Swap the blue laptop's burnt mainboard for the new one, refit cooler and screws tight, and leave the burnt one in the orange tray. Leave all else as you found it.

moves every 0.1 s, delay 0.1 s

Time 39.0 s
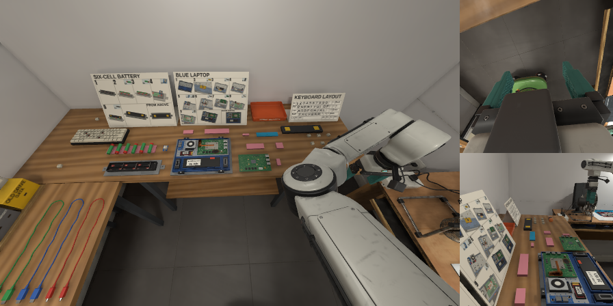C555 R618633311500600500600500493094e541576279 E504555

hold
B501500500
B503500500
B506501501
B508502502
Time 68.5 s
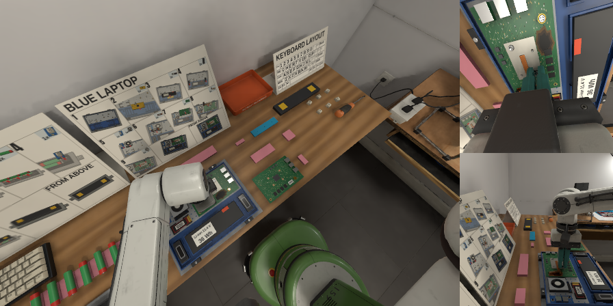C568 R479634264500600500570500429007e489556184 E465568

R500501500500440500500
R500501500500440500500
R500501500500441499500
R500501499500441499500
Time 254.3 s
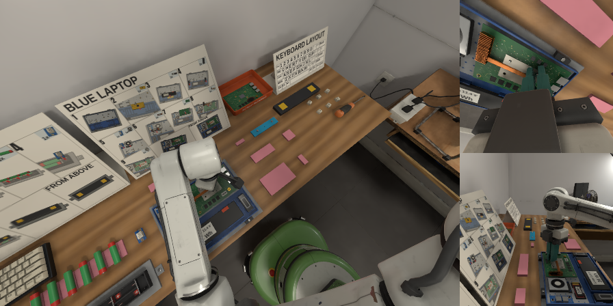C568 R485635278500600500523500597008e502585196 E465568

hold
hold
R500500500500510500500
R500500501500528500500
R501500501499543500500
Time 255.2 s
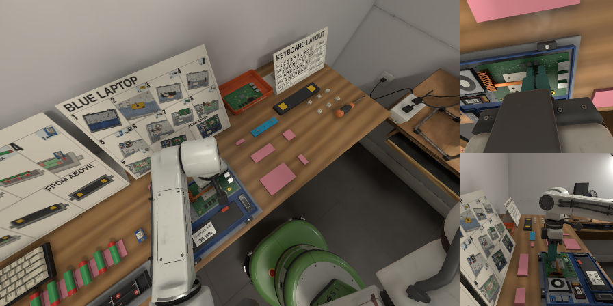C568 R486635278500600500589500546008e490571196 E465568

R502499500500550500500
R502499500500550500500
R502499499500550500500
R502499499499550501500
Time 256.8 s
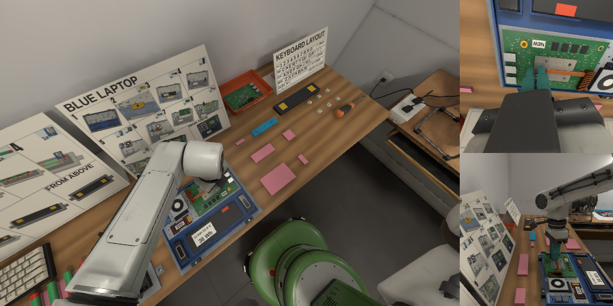C568 R487635276500600500435500424008e472541203 E465568

hold
hold
R500499500500499500515
R500499500500499500505
hold
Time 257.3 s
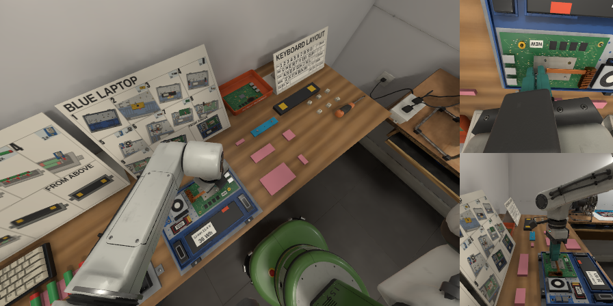C568 R487635276500600500435500424008e472541203 E465568

hold
R500499500500498500500
R500498500500488500500
R501498500500476500500
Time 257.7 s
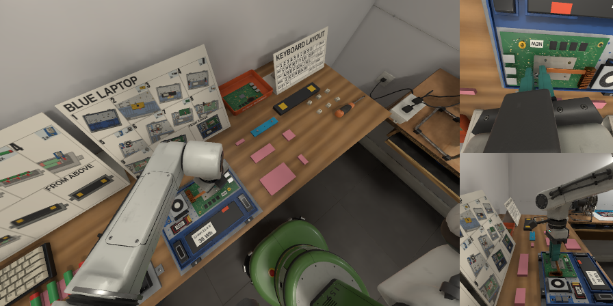C568 R487635277500600500437500422012e473541203 E465568

R501498501500468500500
R500499501500464500500
R501499502499458500500
R500499502499452500500
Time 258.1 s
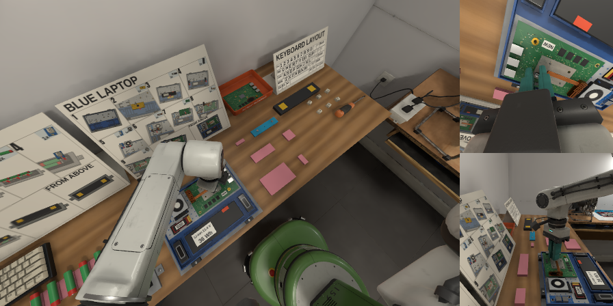C568 R487634277500600500479500402013e476548200 E465568

R500500502500448500500
R499500502500447501500
R499500502500447500500
R499500502500447500500
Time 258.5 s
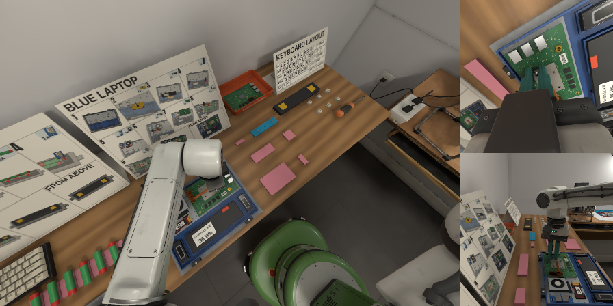C568 R487634278500600500550500413013e481559197 E465568

R499500501500447500500
R499500501500448500500
R498500501500448500500e521531499
R498500500499447500500
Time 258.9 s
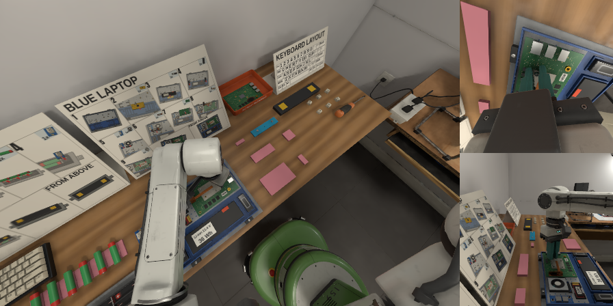C568 R487634278500600501596500471013e489570195 E465568

R498500500499447500500
R498500500500447500500
R498500499500447501500
R499500499500448500500e515517502
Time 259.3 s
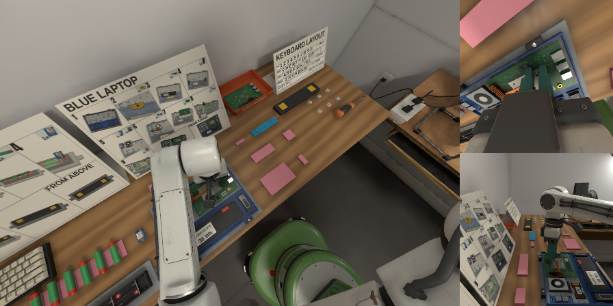C568 R486634278500600500589499545013e499583196 E465568

R499500499500454500500e508508501
R499500498500460500500e501501500
R500501499500465500500e502502500
R499501499500470500500e498498499
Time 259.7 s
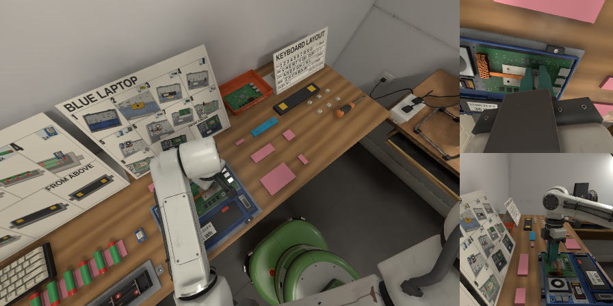C568 R485634278500600500545500589013e501585196 E465568

R500501499500481500500
R500500499e497496499
hold
hold
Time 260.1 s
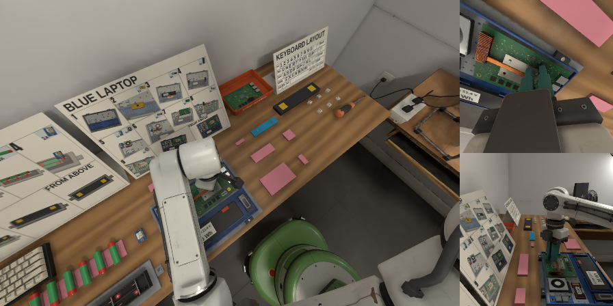C568 R485635277500600500524500597012e500584196 E465568

hold
R500500500500500500487
hold
hold
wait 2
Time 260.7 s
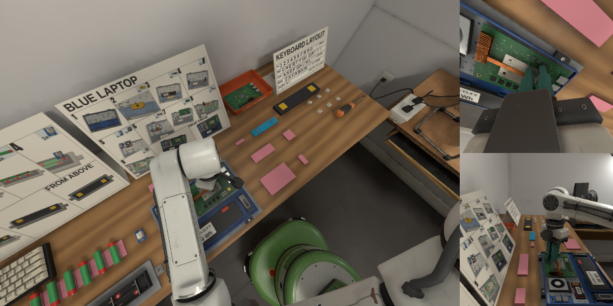C568 R485635278500600500524500597009e500584196 E465568

hold
hold
hold
R500500500500512500500
R501500501500534500500
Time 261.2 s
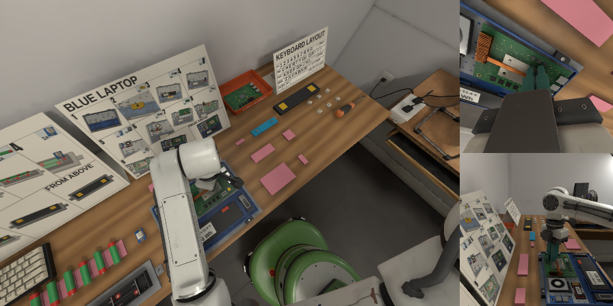C568 R485635278500600500525500597007e499583196 E465568

R501500501500551500500
R502500501499557500500
R502500501499557501500
R502500501500557500500
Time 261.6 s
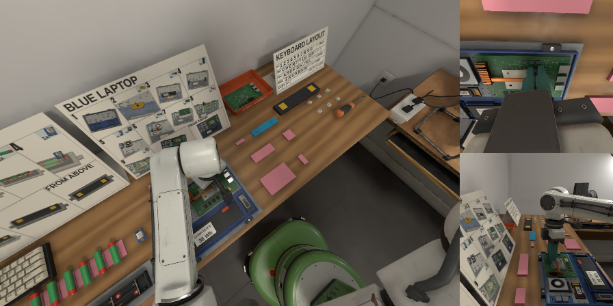C568 R486635278500600500581500558007e490571196 E465568

R502500500500557500500
R502500500500556500500
R502500499500556501500
R502500499500556500500
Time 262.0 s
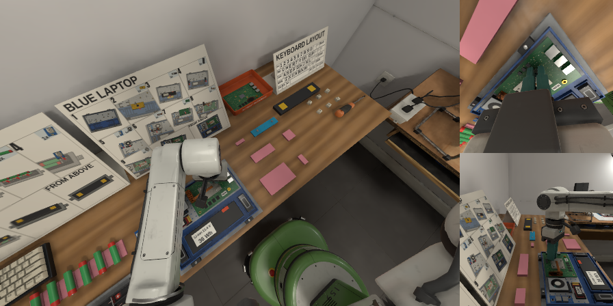C568 R487635278500600500598500482007e482559197 E465568

R502500499499557500500
R502500498499556500500e483470511
R502500498500556501500
R501500498500556500500
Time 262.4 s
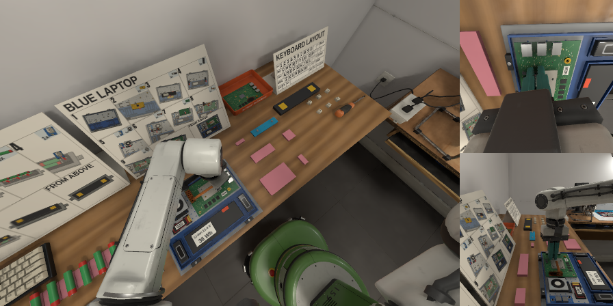C568 R487635278500600500555500416007e475548201 E465568

R501500497500556500500
R500500497500555500500e494484506
R500500497500555500500e497491503
R500500498499555500500e500500499
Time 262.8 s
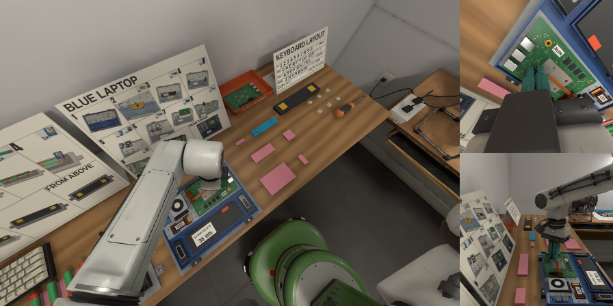C568 R487635277500600500479500402007e472540204 E465568

R500500498499544500500
R500500499500523500500
hold
hold
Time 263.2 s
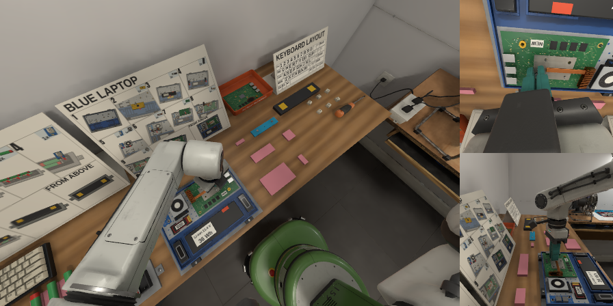C568 R487635277500600500434500425007e472539204 E465568

hold
R500500499500499500515
R500500499500500500505
hold
hold
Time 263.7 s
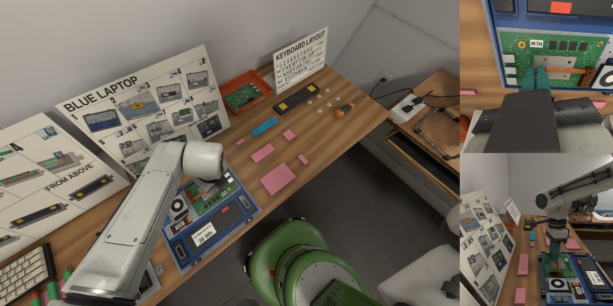C568 R487635276500600500434500425010e472539204 E465568

R500500500
hold
R500499500500493500500
R501499501500482500500
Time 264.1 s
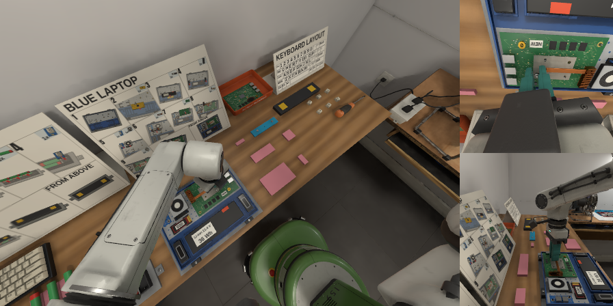C568 R487635276500600500437500422012e472540204 E465568

R501498501500473500500
R501498501500469500500
R500498501500463500500
R500500502500454500500
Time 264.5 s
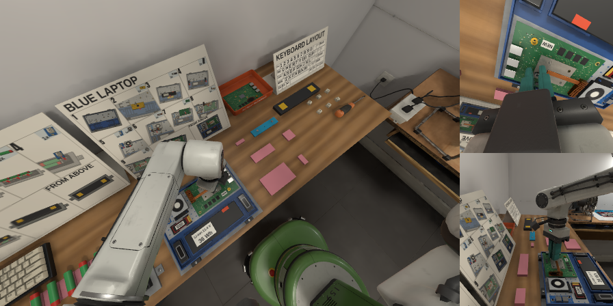C568 R488634277500600500476500403012e474545201 E465568

R500500503500448500500
R500500502500446500500
R499500502500446500500
R499500501500446500500
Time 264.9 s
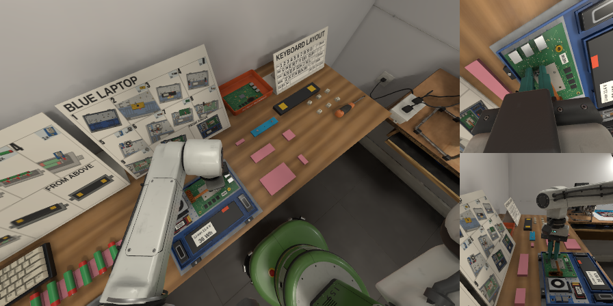C568 R487634278500600501549500413012e480556197 E465568

R499500501499446500500
R499499501499446500500
R498500502500446500500
R498500501500446500500
